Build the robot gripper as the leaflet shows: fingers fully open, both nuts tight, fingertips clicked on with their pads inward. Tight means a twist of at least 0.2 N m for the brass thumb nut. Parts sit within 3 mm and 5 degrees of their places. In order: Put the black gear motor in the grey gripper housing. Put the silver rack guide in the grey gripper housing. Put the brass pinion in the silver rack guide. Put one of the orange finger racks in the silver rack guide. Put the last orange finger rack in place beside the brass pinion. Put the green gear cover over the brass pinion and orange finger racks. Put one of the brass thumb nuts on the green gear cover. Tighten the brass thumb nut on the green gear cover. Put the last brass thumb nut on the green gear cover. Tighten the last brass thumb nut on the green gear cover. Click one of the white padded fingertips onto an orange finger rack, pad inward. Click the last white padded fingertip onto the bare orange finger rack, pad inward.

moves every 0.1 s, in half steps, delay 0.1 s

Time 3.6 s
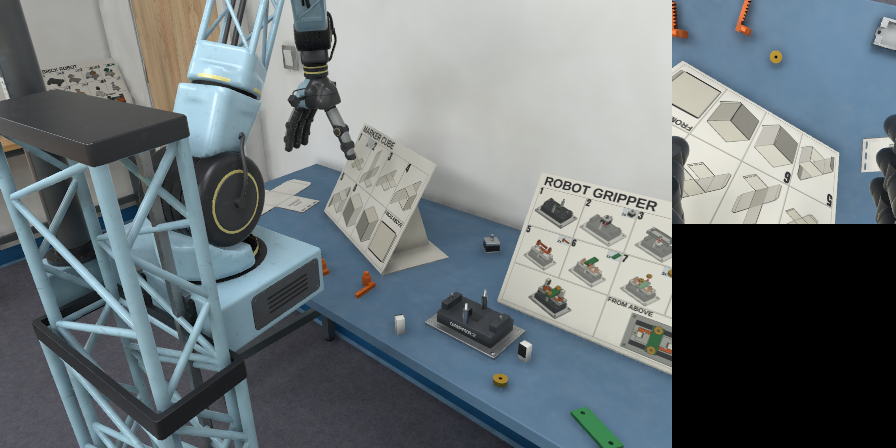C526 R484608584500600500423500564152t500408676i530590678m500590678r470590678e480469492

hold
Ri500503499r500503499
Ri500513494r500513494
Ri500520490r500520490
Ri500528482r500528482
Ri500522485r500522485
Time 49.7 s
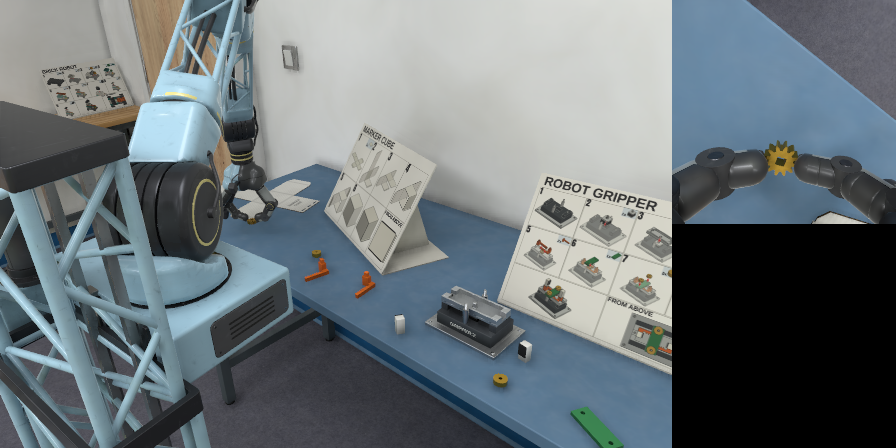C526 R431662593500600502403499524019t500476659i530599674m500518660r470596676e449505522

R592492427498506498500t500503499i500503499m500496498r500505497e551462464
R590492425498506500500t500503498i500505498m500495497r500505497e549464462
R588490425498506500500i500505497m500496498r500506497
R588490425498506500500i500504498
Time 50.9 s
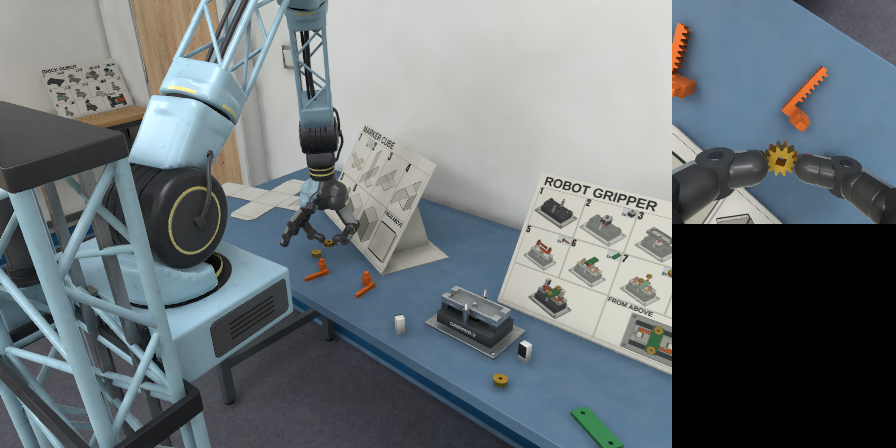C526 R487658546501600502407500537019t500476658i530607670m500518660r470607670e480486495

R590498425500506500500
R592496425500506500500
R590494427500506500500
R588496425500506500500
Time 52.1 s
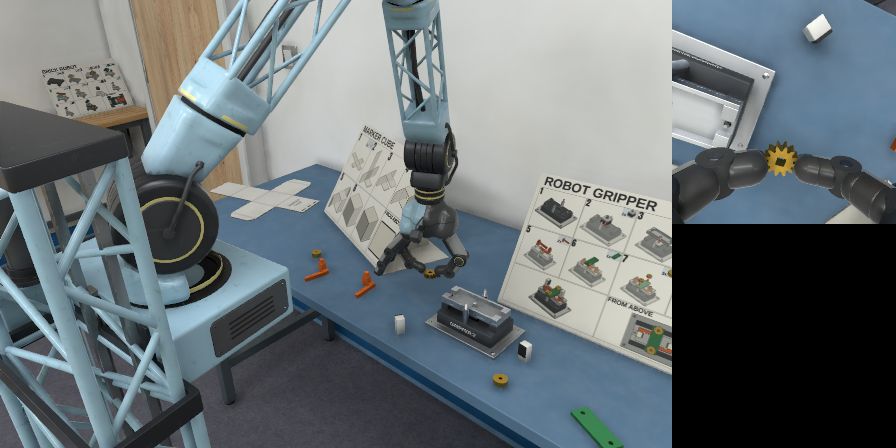C526 R542655499501600503412500548019t500476658i530604672m500518660r470603672e512482456

R571504439i500494503r500494503e532512454
R561510445500504500500t500503499i500498501m500495498r500497501e529514460
R548512456i500502499r500502499
R535512465500504498500i500505497r500506497
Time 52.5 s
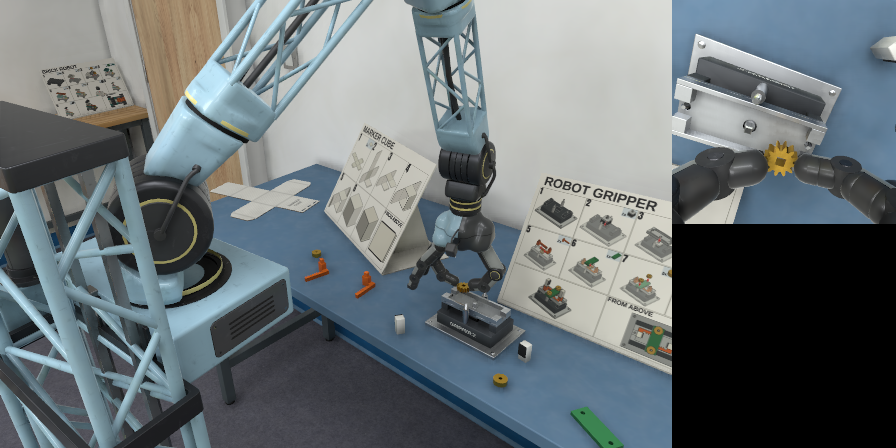C526 R556657487502600503414500551019t500475659i530598675m500518660r470597675e518485445

R524514476i500507497m500496498r500507496
R515514485i500506497r500506497
R507508492
hold
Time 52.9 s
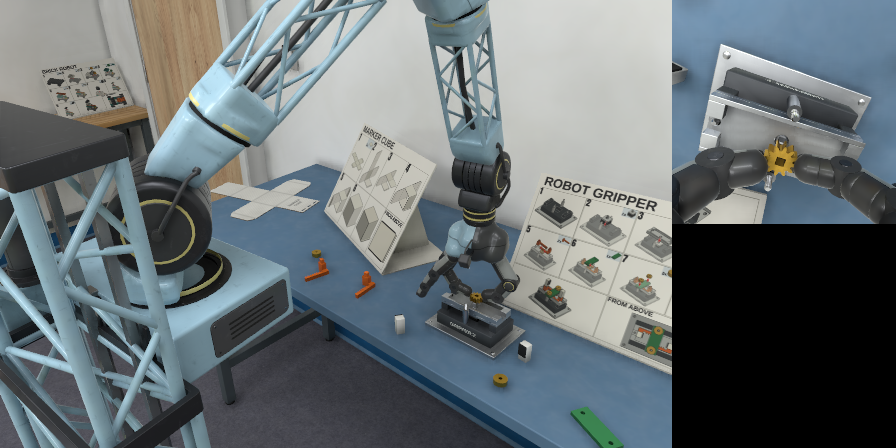C526 R561660482502600503415500552019t500475659i530605671m500518660r470605671e522487442

Ri500502499r500502499
R500500500
hold
R500500500
hold
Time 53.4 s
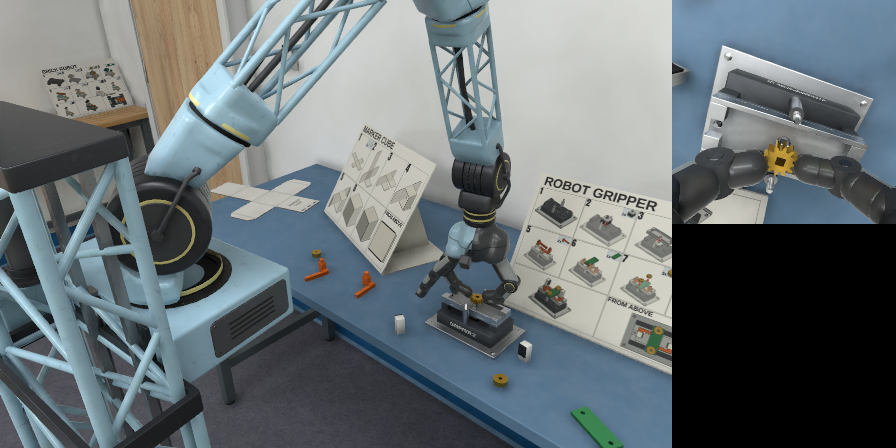C526 R561660482503600503415501552019t500475659i530607670m500518660r470607670e522488442

hold
R500500500
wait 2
R496502498502500498500
R494504496502502496500
R494504496
R496504500
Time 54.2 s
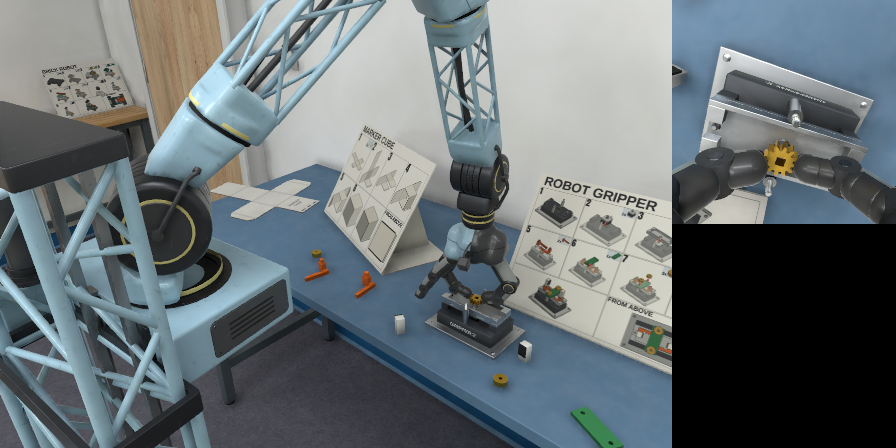C526 R560660481504600504415501553019t500475659i530607670m500518660r470607670e522487442

hold
R498502498
R500502498
R502502500
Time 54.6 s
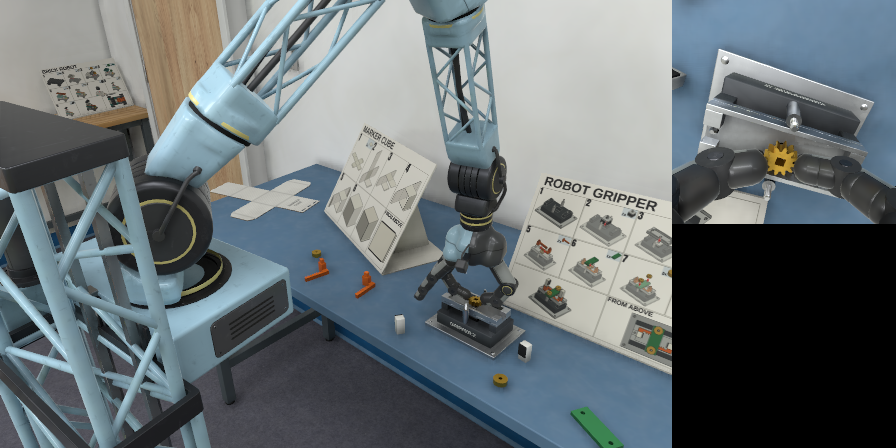C526 R560661481504600504415502553019t500475659i530607670m500518660r470607670e521487443

hold
hold
R498502500
R498504500
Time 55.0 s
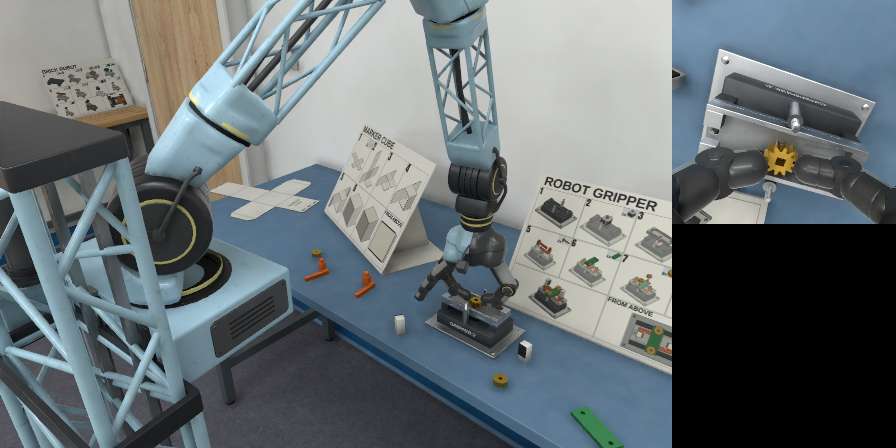C526 R560661481504600504415501553019t500475659i530607670m500518660r470607670e522488443

hold
hold
hold
R498504500504500496500
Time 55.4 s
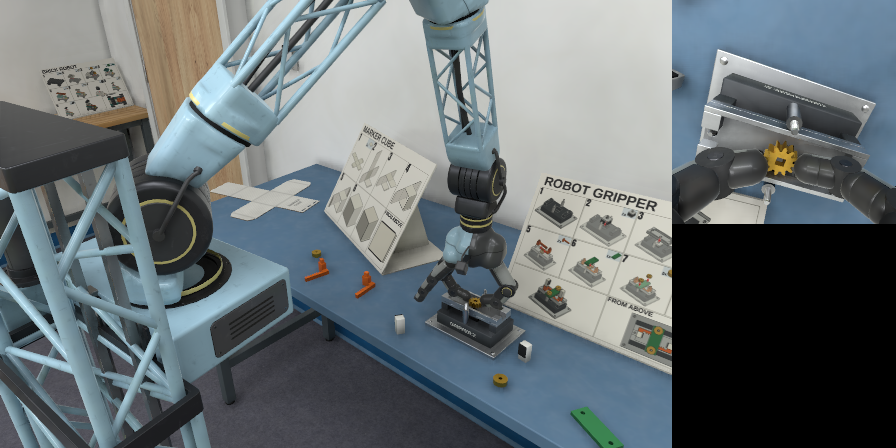C526 R560662481504600504415502553019t500475659i530607670m500518660r470607670e522488443

R498506498509500493500
R498506498508500495500
hold
R500502500
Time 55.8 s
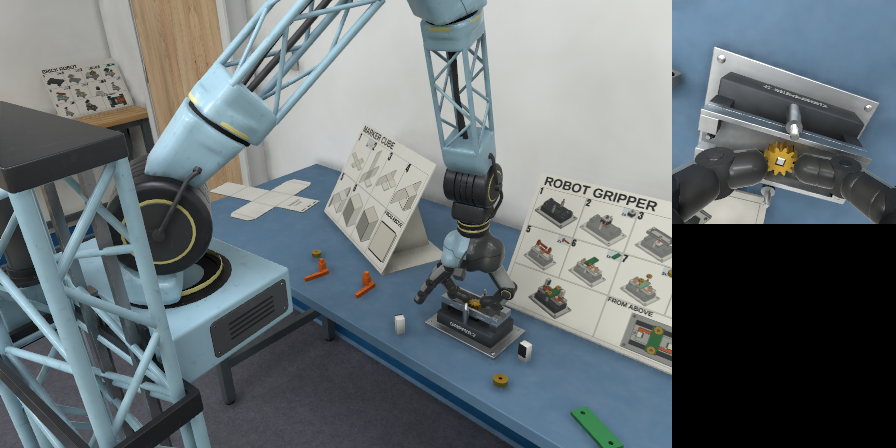C526 R560663481508599509415502553019t500476659i530607670m500518660r470607670e522488443

Rt500504498m500495498r500499500
Ri500499501m500494498r500497501
Rt500505497i500497502m500494497r500495503
Rt500504498m500495498
Rt500501499i500499500m500498499r500501500
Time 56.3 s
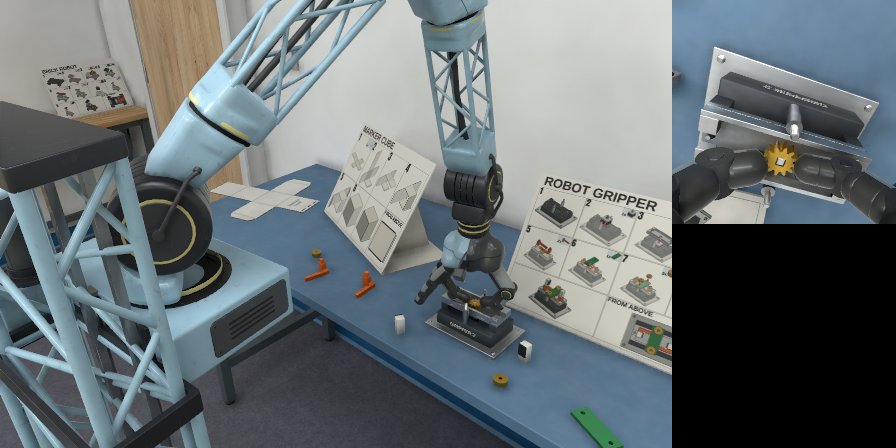C526 R560663481508599509415502553019t500476659i530606671m500518660r470604672e522488443

Rt500499500i500502499m500501500r500503498
R500500500
Rt500499500i500502499m500502500
R500496500t500498500m500502500
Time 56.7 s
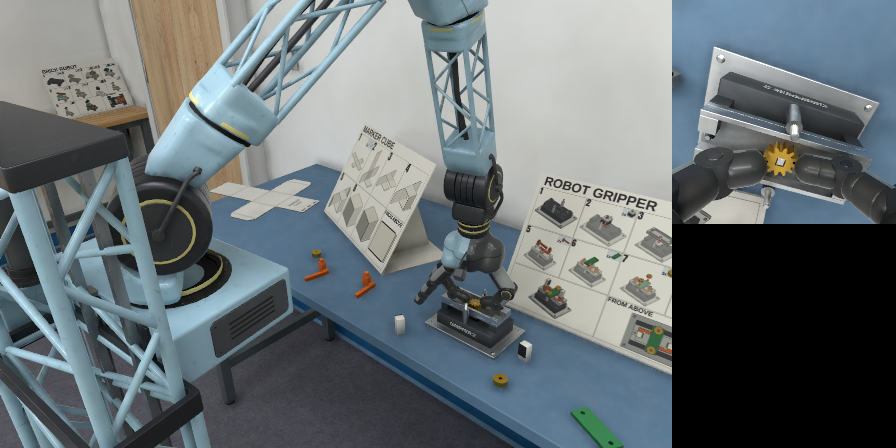C526 R560663481508599509415502553020t500475658i530608670m500518660r470606671e522488442

R500492500t500496500i500507495m500506500r500508495
R500484500t500495500i500510492m500507500r500512492
R500480500t500497499i500511492r500513491
R500476500i500511491r500511491
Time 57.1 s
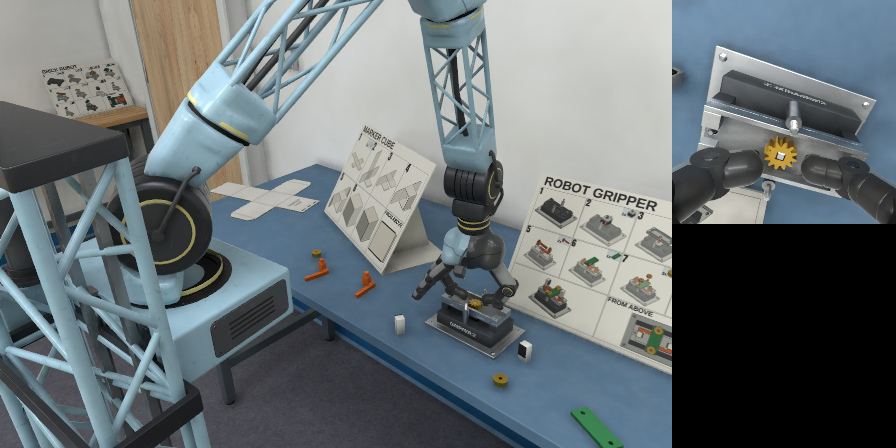C526 R560660481508599509415502553029t500471658i530614666m500524660r470614665e521487442

R500474502500502500500i500508493r500508494
R495474508500512500500i500506495r500505496
R487478513498526502500r500503498
R476488522498542502500
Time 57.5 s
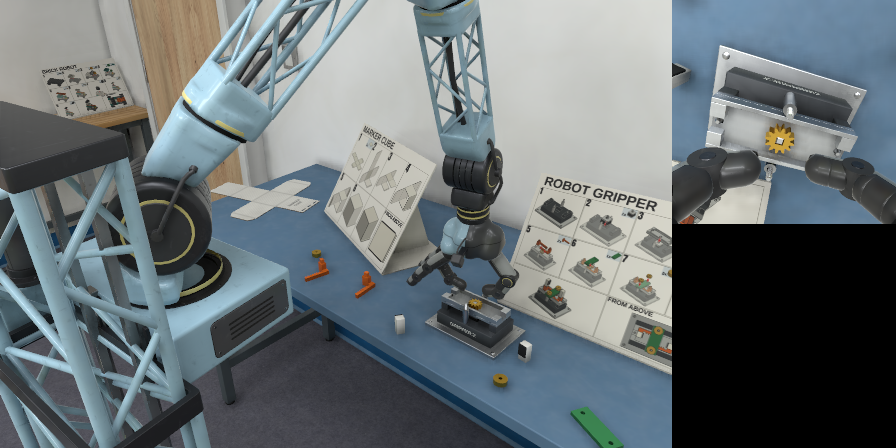C526 R559655482508599508418502558032t500471657i530624657m500526660r470624657e518483440

R468496528498556502500
R463500533498564502500r500501499
R461504535498568502500
R461506535498568502500
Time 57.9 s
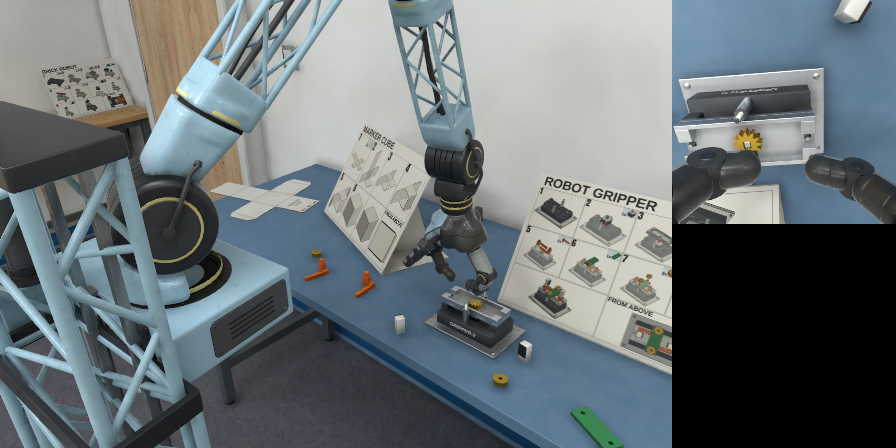C526 R553654488509600504448501585032t500471657i530625657m500526660r470624657e510480453

R459506535498572502500
R459506537500578504500
R455506541500584504500
R452506544500588502500
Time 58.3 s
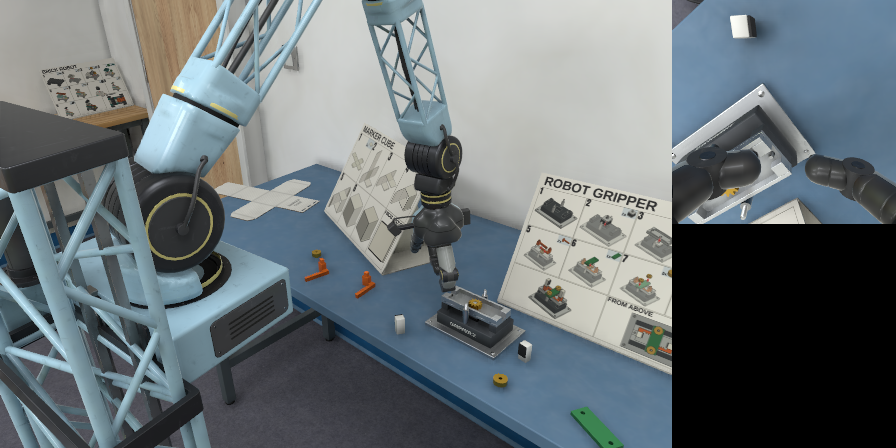C526 R544656495507600499500501600032t500471657i530625657m500526660r470625657e501481469

R448506548500592502500
R444506548500596502500
R444506546502598502500
R444508548502598502500
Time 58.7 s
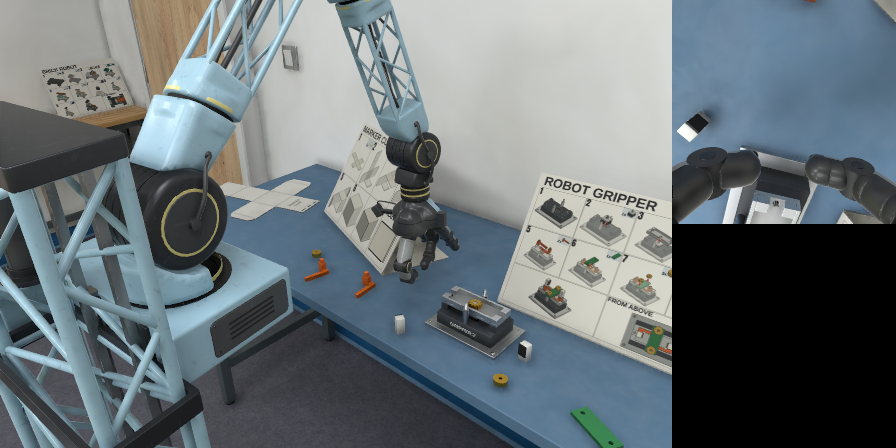C526 R534657505504600495563501577032t500471657i530625657m500526660r470625657e489483484

R446510548502598502500e439516561
R448512550502598500500
R448512550502596500500
R448512548502592500500
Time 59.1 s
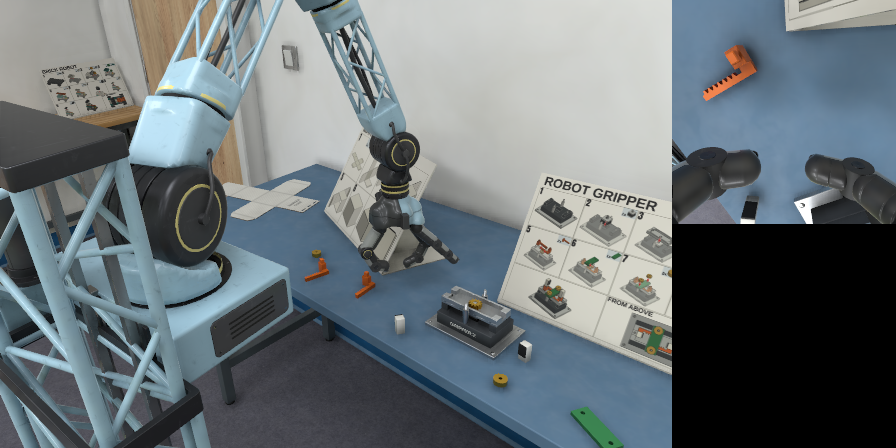C526 R522659515500600496599501516032t500471657i530625657m500526660r470625657e477486497

R452512544504586500500
R457510541504578498500
R463508533502566498500
R472506526502554498500
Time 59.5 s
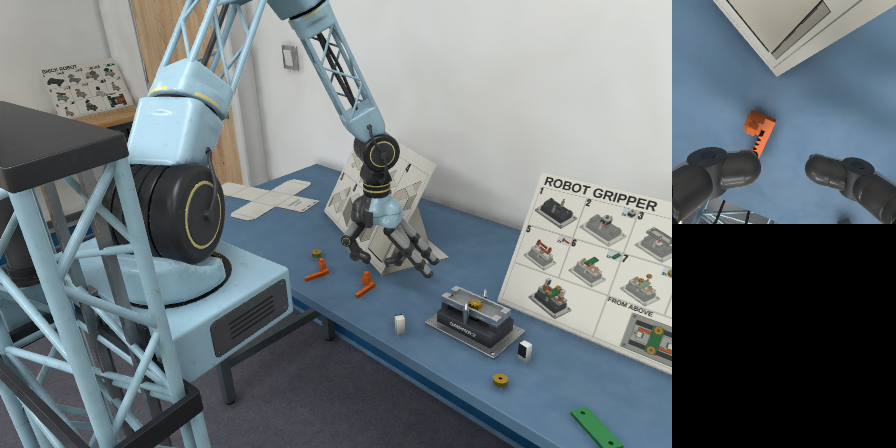C526 R513662524498600498590501457032t500471657i530625657m500526660r470625657e465489506

R478504520502542498500
R485506513502530498500
R489506507502518498500
hold
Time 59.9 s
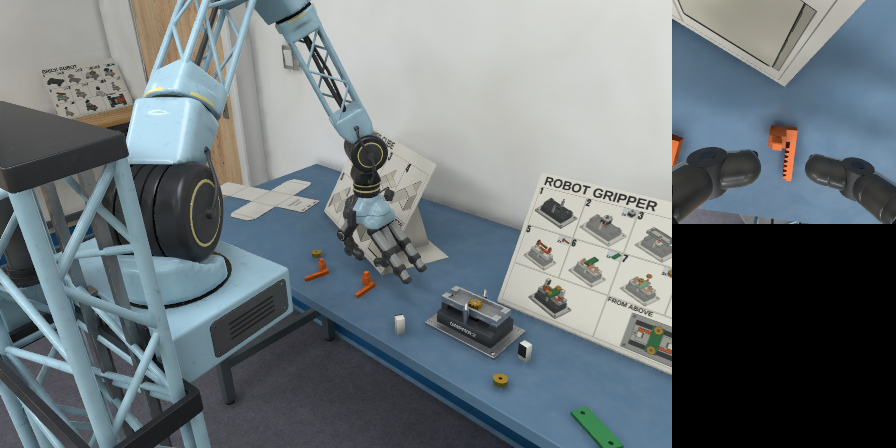C526 R509663528499600500575500433032t500471657i530625657m500526660r470625657e458491510

R500502500500502500500
hold
hold
R498514500
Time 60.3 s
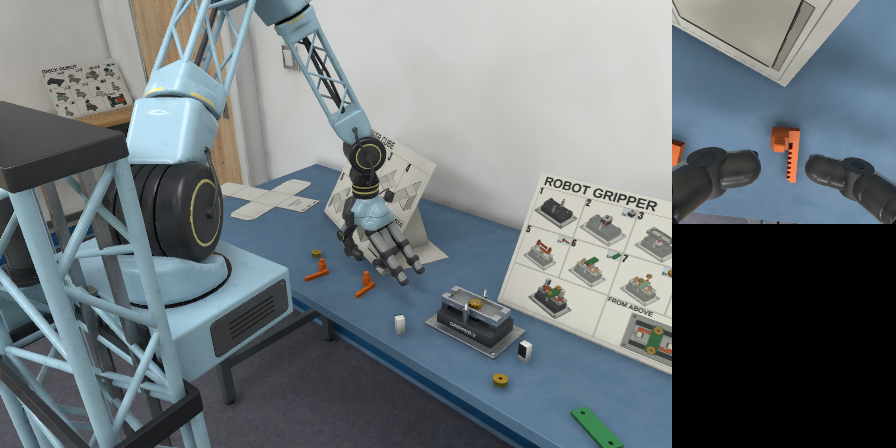C526 R508663528500600500573500432032t500471657i530625657m500526660r470625657e458492510

R496530498500502500500
R496538500
R498534500
R498526500
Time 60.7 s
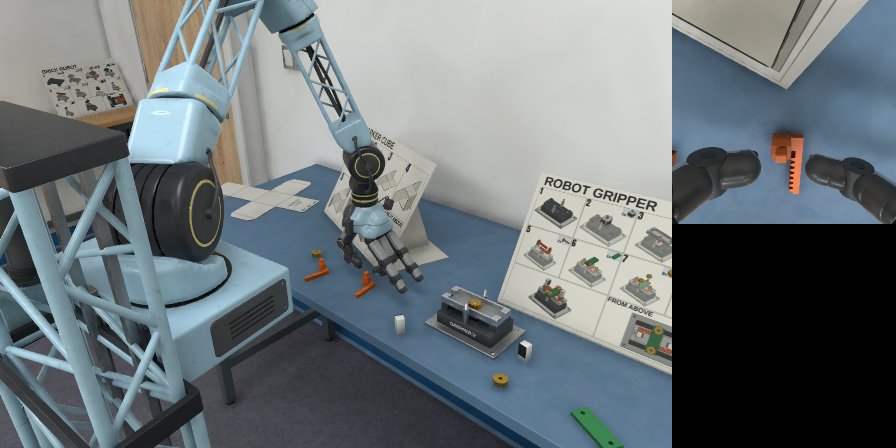C526 R508669528500600500573500431032t500471657i530625657m500526660r470625657e460495512

R500518500
R500510500
R500506500
hold
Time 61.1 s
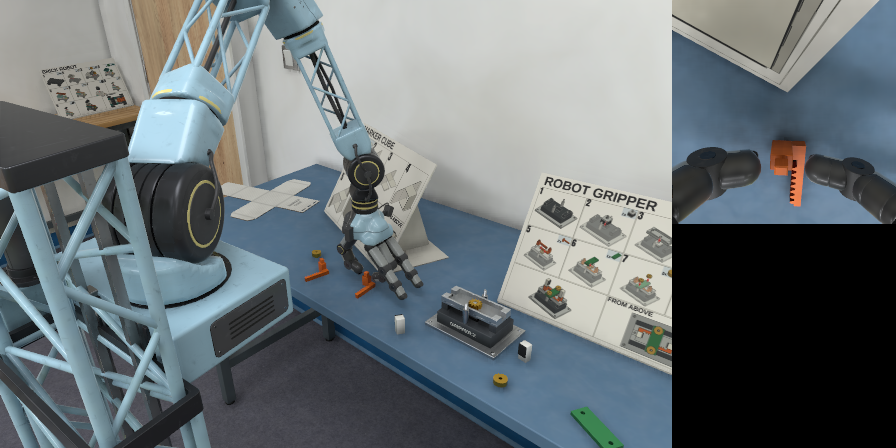C526 R508673528500600500573500431032t500471657i530625657m500526660r470625657e463497514

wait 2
Rt500504500m500496500
Rt500505500m500495500
Rm500495500
Rt500504500m500495500
